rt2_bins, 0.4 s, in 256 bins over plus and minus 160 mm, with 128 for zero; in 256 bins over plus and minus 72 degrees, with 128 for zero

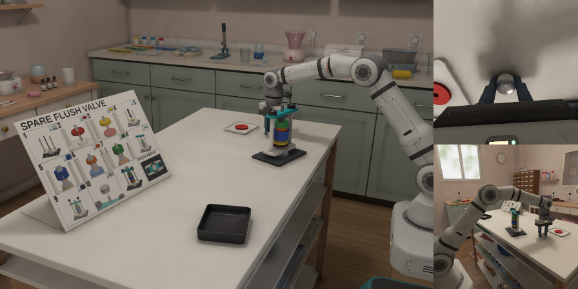R 655 -206 16, 0 0 -100, -92 40 0, 37. Base. Camera 260 1426 597, 34 -87 -35, -93 -36 0

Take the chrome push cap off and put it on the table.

0 128 128 125 128 128 128 192 128 128 128
